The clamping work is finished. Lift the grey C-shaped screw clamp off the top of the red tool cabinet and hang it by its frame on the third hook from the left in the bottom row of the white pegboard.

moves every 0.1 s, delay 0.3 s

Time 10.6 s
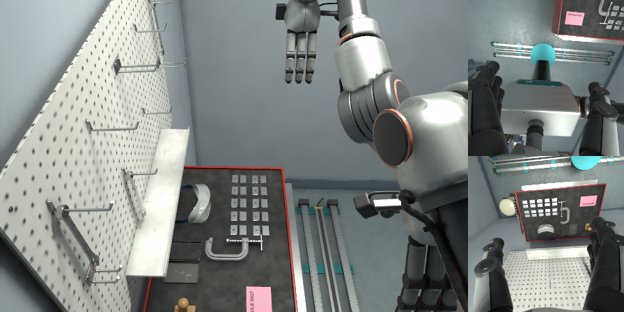C545 R536614444500600500498500400126t500425645i523574647m500574647r477574647e559596372 L556610311500600500502500600126t500576645i523426647m500426647r477426647e564590237

hold
B500498496
B500494486
B500487471
B500481458
B501475447
B503471438
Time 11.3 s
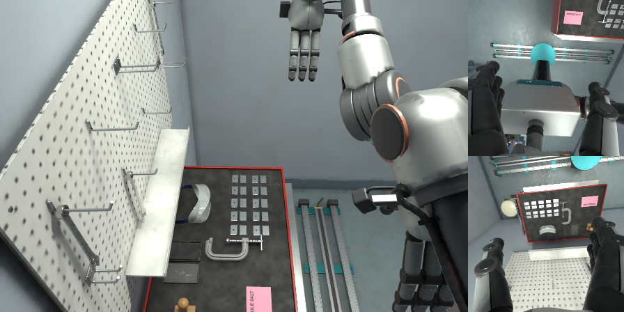C545 R540614447500600501495501400126t500425645i523574647m500574647r477574647e560596375 L556610314500600501505499600126t500576645i523426647m500426647r477426647e562590240

B504469431
B505468429
B508468429
B509470432
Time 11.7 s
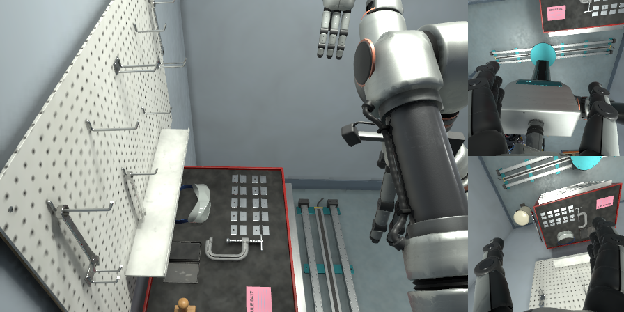C545 R566614476500600500478500402126t500425645i523574647m500574647r477574647e572596396 L559610341500600500522500598126t500576645i523426647m500426647r477426647e553590263

B509473438
B509478447
B508483457
B506489470
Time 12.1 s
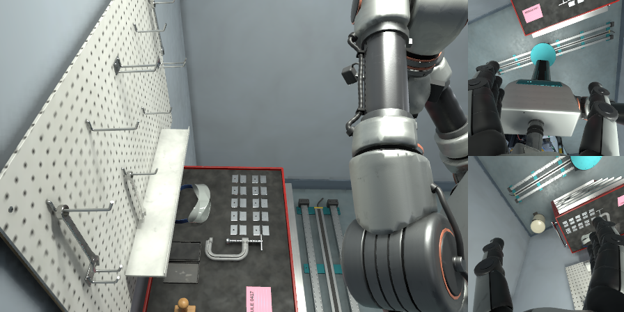C545 R606614504500600500456500410126t500425645i523574647m500574647r477574647e596596429 L567610376500600500544500590126t500576645i523426647m500426647r477426647e543590305

B503494484
hold
hold
hold
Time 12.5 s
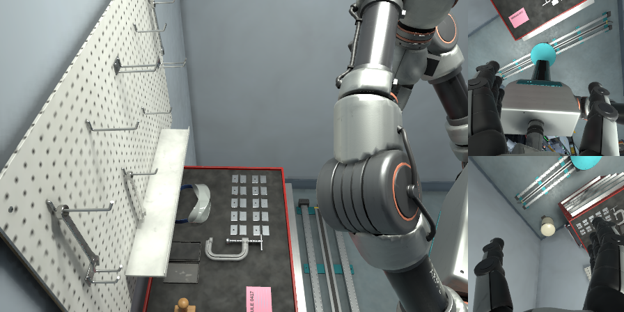C545 R623615514500600500447500415126t500425645i523574647m500574647r477574647e606596439 L572610390500600500553500585126t500576645i523426647m500426647r477426647e541590321

hold
hold
hold
hold
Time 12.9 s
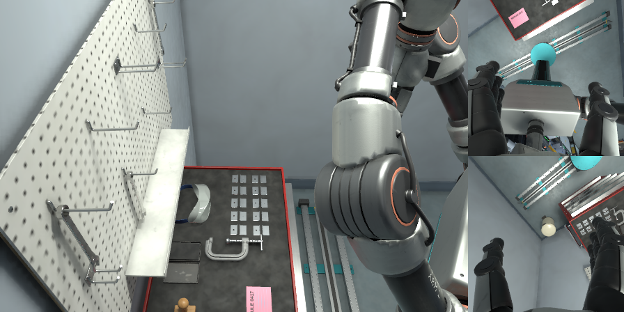C545 R623614512500600500447500415126t500425645i523574647m500574647r477574647e606596439 L572610387500600500553500585126t500576645i523426647m500426647r477426647e541590320

hold
hold
Li500498499r500498499
Li500491496r500491496
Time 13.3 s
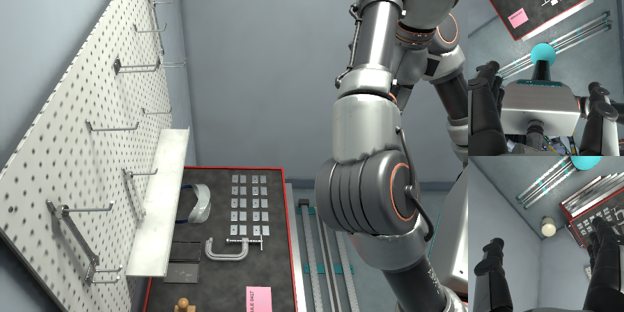C545 R623614513500600500447500415126t500425645i523574647m500574647r477574647e606596439 L572610389500600500553500585126t500576645i523426647m500426647r477426647e541590321

Li500483491r500483491
Li500481489r500481489
Li500481487r500481487
Li500486490r500486490
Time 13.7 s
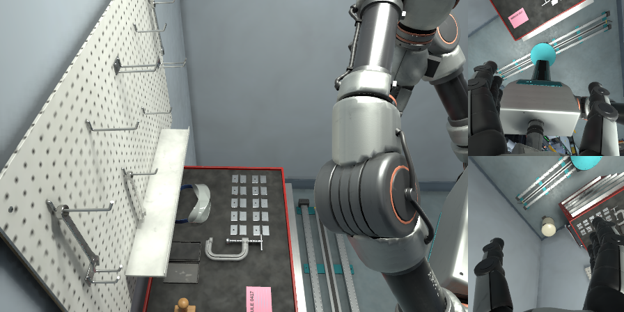C545 R623614513500600500447500415126t500425645i523574647m500574647r477574647e606596439 L572610388500600500553500585126t500576645i523421644m500426647r477421644e541590321

Li500492494r500492494
hold
hold
L495513503500499500500t500494500m500506500e499499494
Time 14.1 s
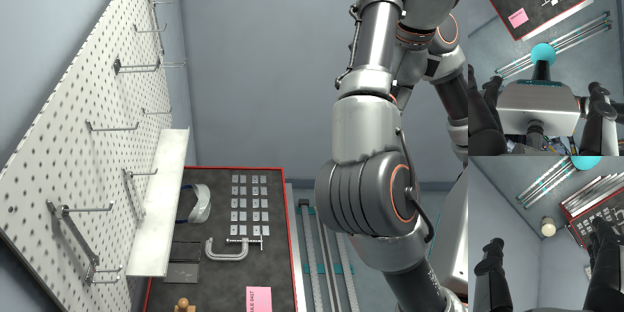C545 R623614513500600500447500415126t500425645i523574647m500574647r477574647e606596439 L572610388500600500553500585126t500576645i523399630m500426647r477399630e541590321

L488527506500497501500t500489500m500511500e494501491
L483537508500496501500t500489500m500512500e486508495
L480544509500495501500t500490499m500511499e481513499
L479547510499495501500t500492500m500511500e481515501
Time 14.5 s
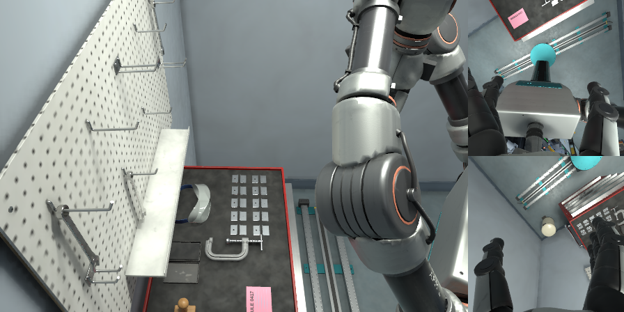C545 R623614513500600500447500415126t500425645i523574647m500574647r477574647e606596439 L571614389500600500552500586124t500572645i523398629m500430647r477398629e540590320

L479547510499495501500t500493500m500511500e482516502
L480547510500495501500t500494500m500512500e483517503
L480547510500495501500t500494499m500512497e484517504
L480546510500495501500t500493499m500512492e485517505
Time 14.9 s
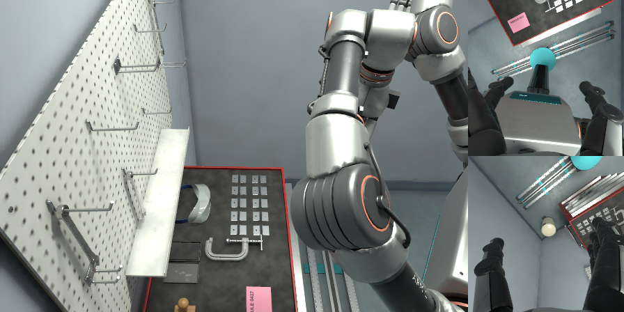C545 R623614513500600500447500415126t500425645i523574647m500574647r477574647e606596439 L561637394498600499544502590095t500560646i523398629m500446647r477398629e531597319

L480546510500496501500t500492500m500513486e486517506
R500500500 L479546510500495502500t500491499m500512487e486520508
L479547510500495502500t500490496m500510492e484524509
L479547510500495501500t500490493m500510497
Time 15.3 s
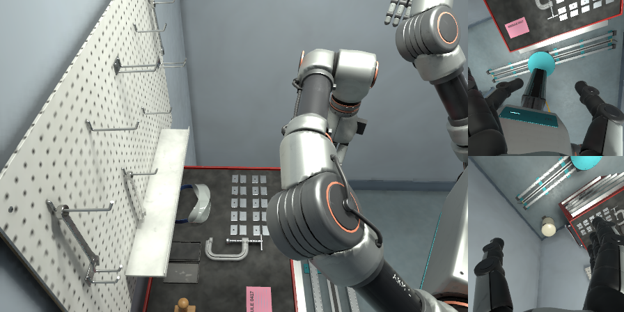C545 R623614513500600500447500415126t500425645i523574647m500574647r477574647e606596439 L553655398497600498538503592074t500553645i523398629m500461641r477398629e526602321

L480546510500495501500t500491490m500506499
L480546510500495502500t500489487m500506500
L480547510500495502500t500489490
L480547510500495501500t500491494
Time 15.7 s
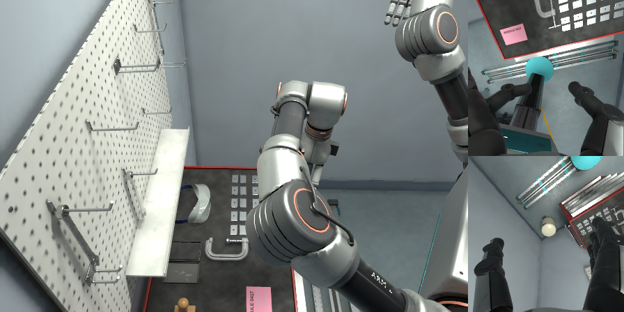C545 R623614513500600500447500415126t500425645i523574647m500574647r477574647e606596439 L543676402495600497531505595049t500541641i523398629m500474631r477398629e519613325

L480547510500495501500t500493498
L479547510500495502500t500494500e495522512
L480546509500495502500m500502499e497522513
L482547509500495502500t500495500i500501501m500505498r500501501e497525513
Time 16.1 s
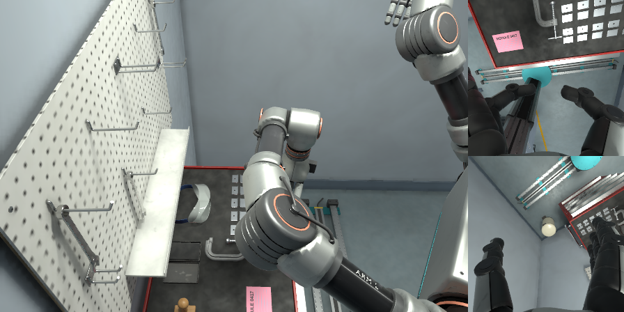C545 R623614513500600500447500415126t500425645i523574647m500574647r477574647e606596439 L534697407494600495524506597032t500529628i523398629m500479631r477398629e515623330

L483548509500496502500t500499500i500500499m500500499r500500499e497527513
L484548508500496502500t500499499i500501500m500503499r500501500e498528513
L486549507500495501500t500499500i500499499m500497501r500499499e499529513
L488550506500495501500i500498498m500498501r500498498
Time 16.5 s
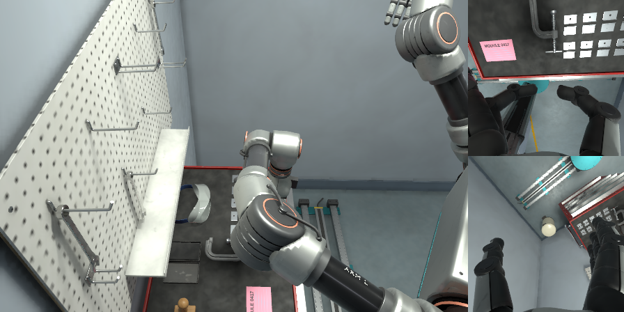C545 R623614513500600500447500415126t500425645i523574647m500574647r477574647e606596439 L525721411492599494515508598024t500523629i523398630m500482630r477398630e513638338

L490551505500495502500i500497498r500497498
L492551504501495502500i500496496r500496496
L495548503501495502500i500497497r500497497
L497540501500496502500
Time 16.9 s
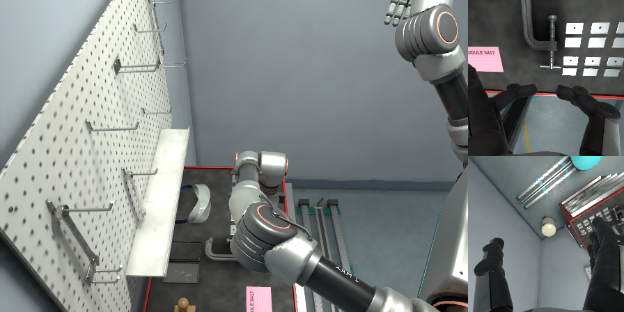C545 R623614513500600500447500415126t500425645i523574647m500574647r477574647e606596439 L520741414491599492509509599025t500523629i523400632m500480630r477400632e513648342

L499530501500497501500
L499516501
L500504500
hold
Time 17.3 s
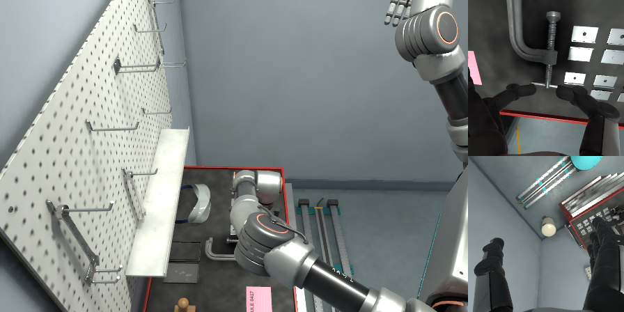C545 R623614513500600500447500415126t500425645i523574647m500574647r477574647e606596439 L518760415490599491502509600025t500523629i523398629m500479631r477398629e514662347

hold
L499511499t500498500m500502500
L498522498i500501501m500503499r500501501
L499522498i500500501m500501500r500500501
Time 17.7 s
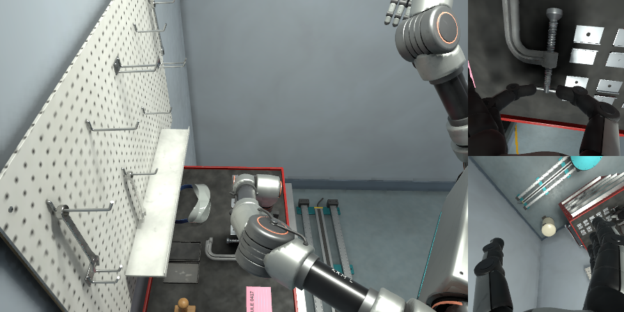C545 R623614513500600500447500415126t500425645i523574647m500574647r477574647e606596439 L517763414490599491501509600025t500523629i523397629m500479631r477397629e515665348

L500517499501500500500t500498499i500501501m500504498r500501501
L500514500t500499500i500500499m500502500r500500499
L500511500i500501500m500503499r500501500
L500506500t500494498i500501500m500510496r500501500
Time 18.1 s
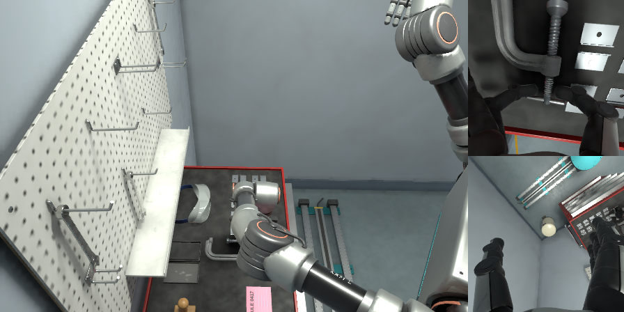C545 R623614513500600500447500415126t500425645i523574647m500574647r477574647e606596439 L517771414490599491501509600022t500521629i523397629m500481630r477397629e515669348

Lt500489495i500502502m500517490r500502502
Lt500488495i500504503m500517491r500504503
Lt500501503i500497497m500493505r500496497
Lt500503505i500495496m500490507
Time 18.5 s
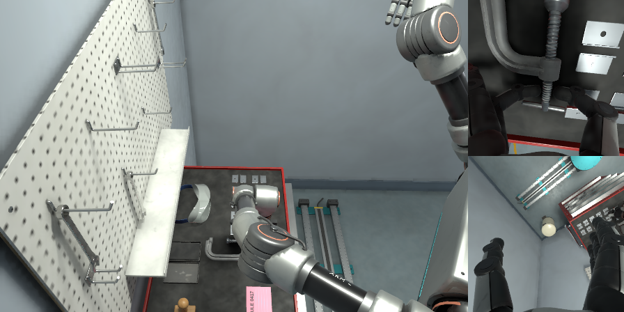C545 R624614512500600500447500415126t500425645i523574647m500574647r477574647e606596439 L517773414490599493501507600007t500516626i523404635m500491626r477404635e515672348

Lt500504505i500492494m500489506
L500503498t500502503m500502502r500496496
L499501499m500504501
L499500499m500505500
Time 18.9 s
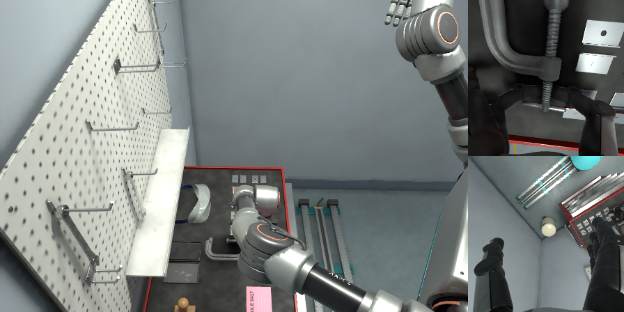C545 R623614513500600500447500415126t500425645i523574647m500574647r477574647e606596439 L517774414490599493501507600010t500515627i523401632m500486630r477401632e515672348

L499500499t500501501m500506500
Lm500505500
Lm500505500
L500500500t500497499i500499499m500505496r500501501
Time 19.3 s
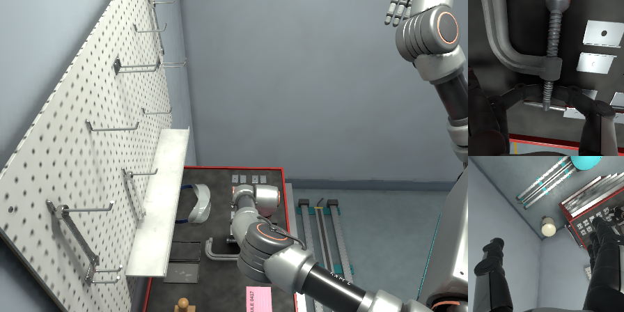C545 R623614513500600500447500415126t500425645i523574647m500574647r477574647e606596439 L517773414490599492501508600008t500516628i523399630m500490631r477398629e515672348

Lt500491496i500502502m500512491r500504503
Lt500486492i500505504m500518485r500506505
Li500507506m500518486r500506505
L500497500t500489494i500507505m500515490r500506505
L500490500t500493497i500506505m500511494r500506505
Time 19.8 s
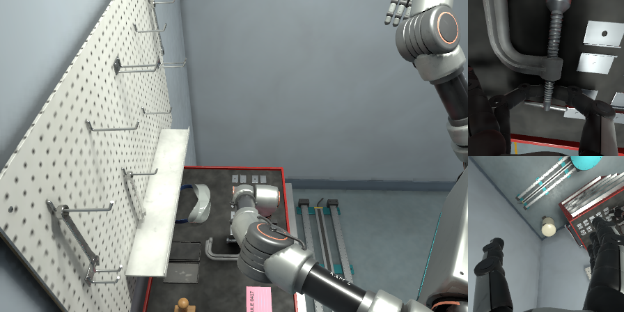C545 R623614513500600500447500415126t500425645i523574647m500574647r477574647e606596439 L517773414490599492501508600001t500514627i523400632m500495629r477400631e515672348

L499481499500500501500t500494498i500507505m500508496r500507504
L496471499t500495499i500507504m500507497r500507504
L493462498500500502500t500494498i500504503m500508496r500507504e496471495
L488457497500500506500t500493496i500502501m500510493r500507504e497464494
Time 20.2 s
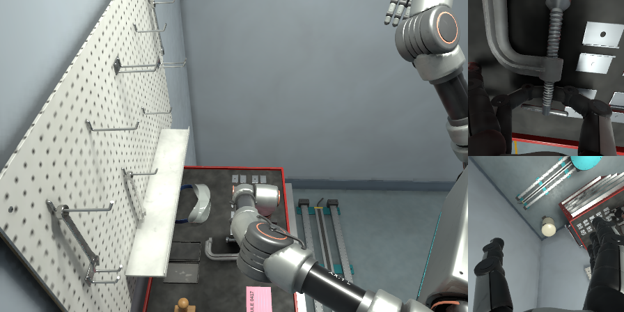C545 R623614513500600500447500415126t500425645i523574647m500574647r477574647e606596439 L517772414490599492501508600000t500511626i523408637m500498628r477406636e515671348

L484456495500501509500t500492495i500502501m500513491r500506503e499462494
L479457494499501510500t500490494i500499499m500515489r500506503
L473460492499500510500t500489493m500516487r500505503
L468466491500501511500t500489492m500517486
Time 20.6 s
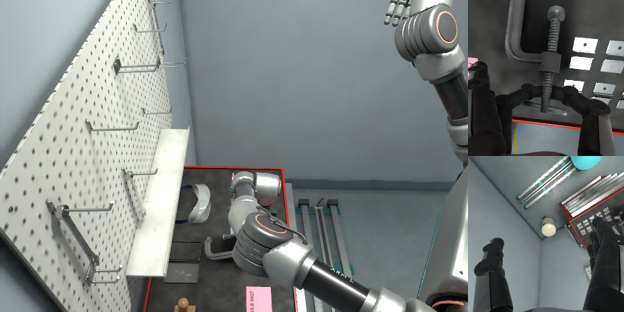C545 R623614513500600500447500415126t500425645i523574647m500574647r477574647e606596439 L513756413484598492501508600000t500510628i523412641m500498629r477414641e513658345

L465471490500501511500t500487492m500519486r500503502
L464478490499500510500r500502501e495491487
L465483491500500508500e493497486
L467487491500500505500
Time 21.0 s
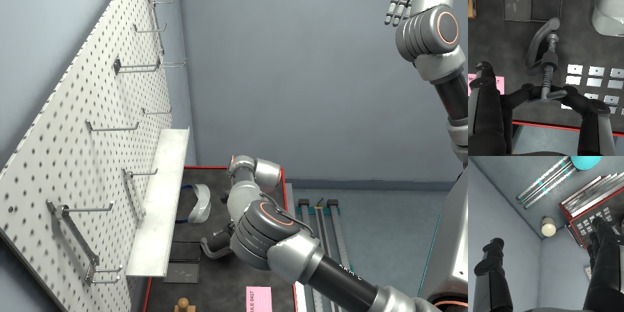C545 R623614513500600500447500415126t500425645i523574647m500574647r477574647e606596439 L501739410469595493501508600000t500510627i523416643m500498629r477421644e513644341

L471487492
L478481494
L485475496m500519485
L492473498t500487492
